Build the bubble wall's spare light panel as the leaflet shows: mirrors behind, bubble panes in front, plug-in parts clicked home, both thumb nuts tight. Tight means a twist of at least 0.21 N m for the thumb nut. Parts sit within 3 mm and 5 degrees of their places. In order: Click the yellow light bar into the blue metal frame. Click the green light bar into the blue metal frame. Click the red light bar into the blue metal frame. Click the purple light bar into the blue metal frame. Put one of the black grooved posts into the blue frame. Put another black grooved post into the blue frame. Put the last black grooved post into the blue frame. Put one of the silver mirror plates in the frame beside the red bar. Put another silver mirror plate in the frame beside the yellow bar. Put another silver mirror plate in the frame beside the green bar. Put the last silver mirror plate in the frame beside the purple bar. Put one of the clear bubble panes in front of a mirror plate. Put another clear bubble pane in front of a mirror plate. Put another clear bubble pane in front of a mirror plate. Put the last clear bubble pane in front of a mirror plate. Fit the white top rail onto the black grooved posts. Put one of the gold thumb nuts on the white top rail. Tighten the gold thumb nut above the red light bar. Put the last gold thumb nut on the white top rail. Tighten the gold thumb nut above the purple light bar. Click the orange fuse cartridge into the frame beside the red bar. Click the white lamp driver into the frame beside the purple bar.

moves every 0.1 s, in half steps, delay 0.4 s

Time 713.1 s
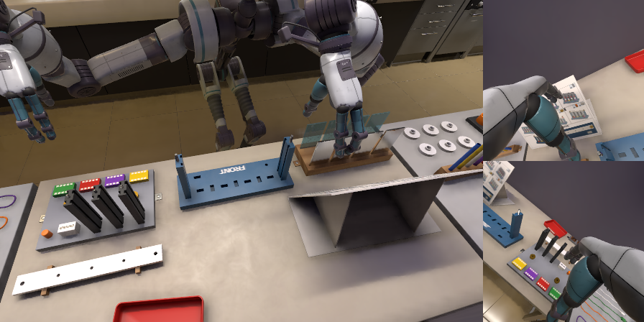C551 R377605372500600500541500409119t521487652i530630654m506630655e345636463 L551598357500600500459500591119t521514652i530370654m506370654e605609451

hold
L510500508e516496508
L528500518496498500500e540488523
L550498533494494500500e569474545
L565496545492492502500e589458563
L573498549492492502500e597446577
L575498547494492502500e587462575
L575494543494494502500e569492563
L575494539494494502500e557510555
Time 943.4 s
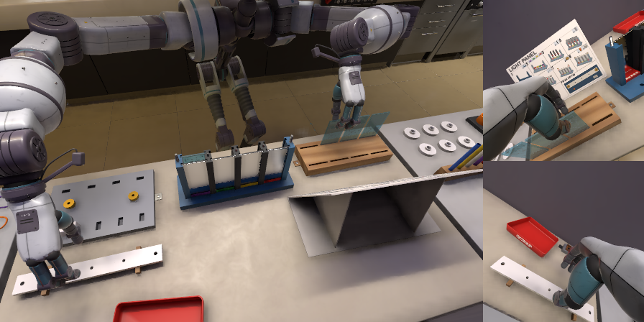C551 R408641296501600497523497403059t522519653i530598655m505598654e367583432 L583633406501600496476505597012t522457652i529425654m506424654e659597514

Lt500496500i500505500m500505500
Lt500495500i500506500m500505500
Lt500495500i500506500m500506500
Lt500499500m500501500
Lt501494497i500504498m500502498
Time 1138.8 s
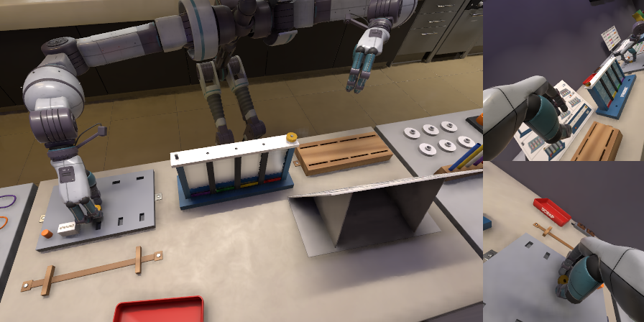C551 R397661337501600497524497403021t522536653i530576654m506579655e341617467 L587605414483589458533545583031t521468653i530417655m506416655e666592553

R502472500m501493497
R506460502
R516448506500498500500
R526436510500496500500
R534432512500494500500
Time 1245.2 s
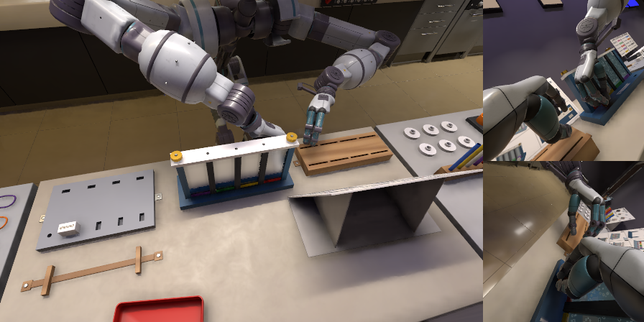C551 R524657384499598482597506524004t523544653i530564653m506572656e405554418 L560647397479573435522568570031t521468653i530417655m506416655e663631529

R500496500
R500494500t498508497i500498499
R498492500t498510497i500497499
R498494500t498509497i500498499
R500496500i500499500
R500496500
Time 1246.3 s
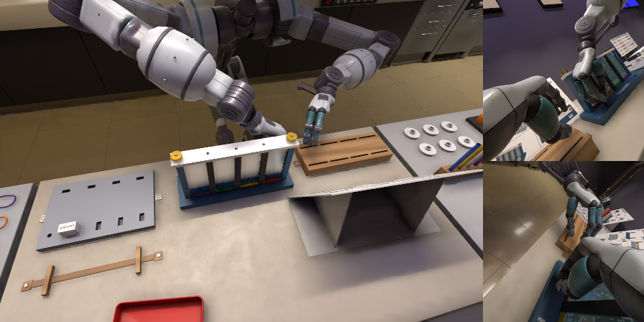C551 R524655384499598482597506523004t522544653i530565654m506572656e404553419 L560647397479573435522568570031t521468653i530417655m506416655e663631529

R500502504496500502500
R500504506494500506500e510488502
R502506504e504500498
R502506502e498510496
R498506500
R500506498
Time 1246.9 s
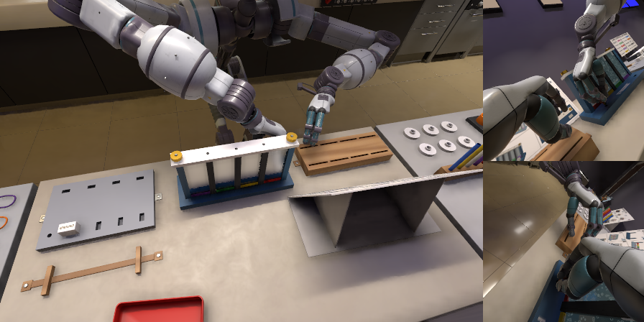C551 R524655384497598480597507523004t522544653i530565654m506572656e404552419 L560647397479573435522568570031t521468653i530417655m506416655e663631529

R500506500
R500506500
R500506500t498511497i500497499m501491496
R500508498t498512496m501490495
Rt498513496i500496499
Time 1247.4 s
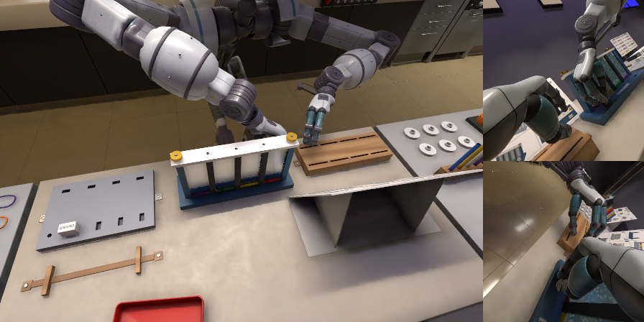C551 R524656384496598479597509523004t522544653i530565654m505572656e405553418 L560647397479573435522568570031t521468653i530417655m506416655e663631529

hold
hold
hold
hold
R500504498t499520493i499493497m501487494
R500508498t500526490i499489495m501486493
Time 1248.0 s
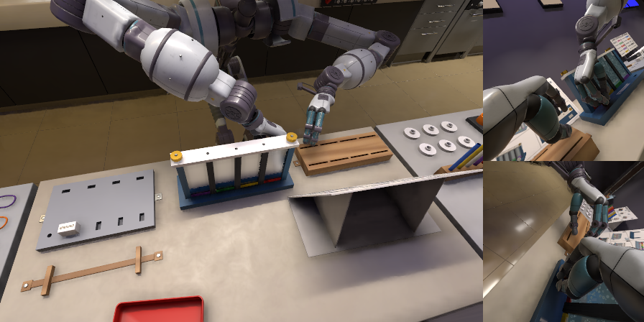C551 R525657384496598479597509523003t522544653i530563654m506572655e405554418 L560647397479573435522568570031t521468653i530417655m506416655e663631529

R498510500t500526490m501485493
R498512500t500526490
R500514498
R500518498
R500518500
R500520500
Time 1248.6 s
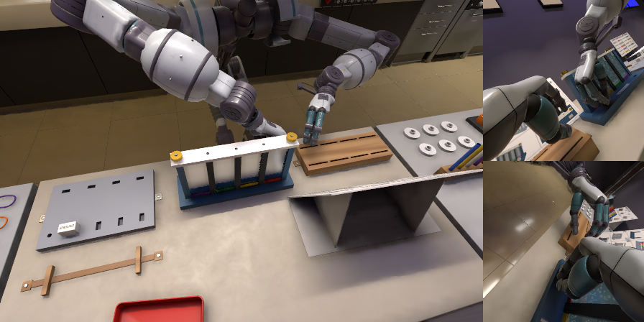C551 R524658384496598479597509523001t522545652i530562653m505572655e405554418 L560647397479573435522568570031t521468653i530417655m506416655e663631529

R500524500
R498528500t502526490i499487494m501488495
R498532500
R498534498
hold
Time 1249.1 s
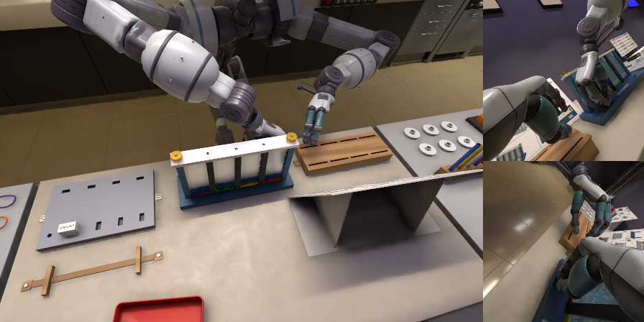C551 R525659384497598479597508523001t522545653i530561653m505572655e406554418 L560647397479573435522568570031t521468653i530417655m506416655e663631529

R496530496
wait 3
R498524496t501520492i501494497m501490496
R500516498t500516494i501497498m501492497
R500508498t499513496i500498500m501493498
R500500500t499511497i499500500
R500496500t499509497m501494498
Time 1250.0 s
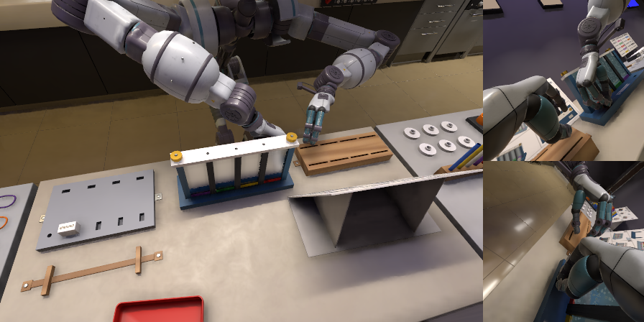C551 R525660385497598479597508523000t523545653i529559652m505571655e406554417 L560647398479573435522568570031t521468653i530417655m506416655e663631529

R500494500t499508498i500501500
R500490498t498505499i501502501m501495498
R502488498m501494498
R502488500
R500490500t498507498i500498500m500492497
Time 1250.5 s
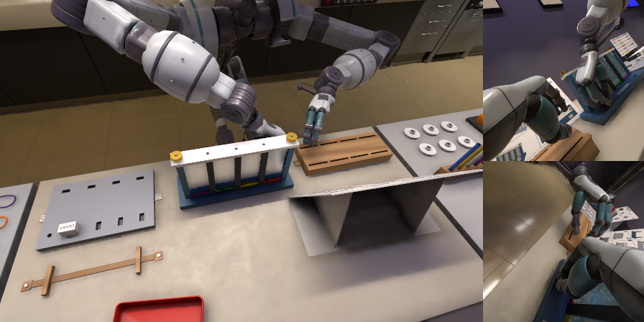C551 R525659385496598479597509523001t524545653i529560652m505572655e406554418 L560647397479573435522568570031t521468653i530417655m506416655e663631529

hold
hold
Rt498507498
hold
hold
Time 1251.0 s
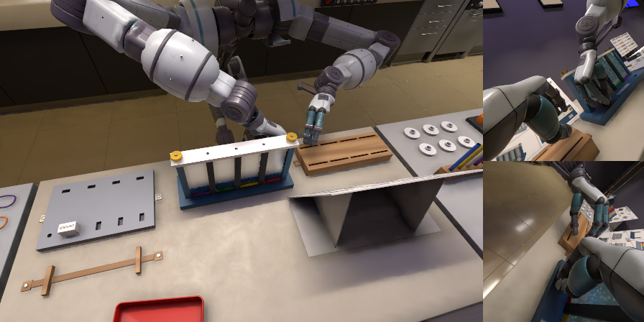C551 R525657385496598480597509523002t524545653i530562653m506572656e405554418 L560647397479573435522568570031t521468653i530417655m506416655e663631529

Rt499504499i500499500m501496499
Rt500500499i500499500m500499500
Rt500499500i500501500m500501500
hold
R500500500t500499500i500502500m500501499
Ri500502500m500501499
Rt499495500i500506500m500505499
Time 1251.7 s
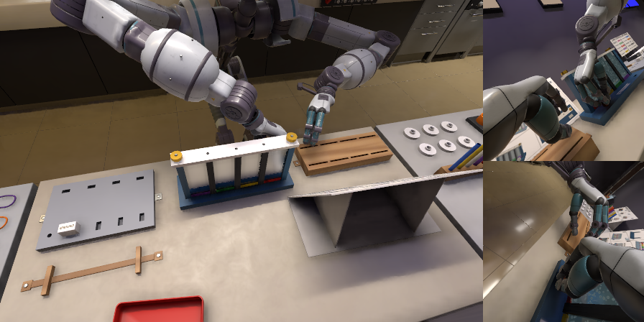C551 R525657384496598480597509523003t524544653i530561654m505572657e405554418 L560647397479573435522568570031t521468653i530417655m506416655e663631529

Rt498491500i500514501m500507499
Rt498489500i500516501m501508499
Rt498490500i500515501m501508500
Rt499495500i500509500m501505500
Rt499499500i500505500
